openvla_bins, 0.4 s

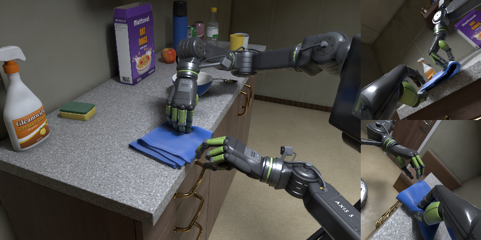R 20 22 814, -2 89 46, -19 45 -88, 4, tips 14 31 125, 19 50 125, 4 50 126, -13 47 122, -28 49 109. L 60 97 709, -82 31 48, 48 83 29, 21, tips 15 -29 125, 24 -65 126, 6 -65 125, -10 -40 66, -22 -39 59. Camera 453, 0 -87 -49

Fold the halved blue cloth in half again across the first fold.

128 128 128 128 128 128 0 128 128 128 128 128 128 128 128 128 128 128 128 128 128 128 112 130 134 128 128 128 56 128 128 128 128 128 128 128 128 128 128 128 128 128 128 128
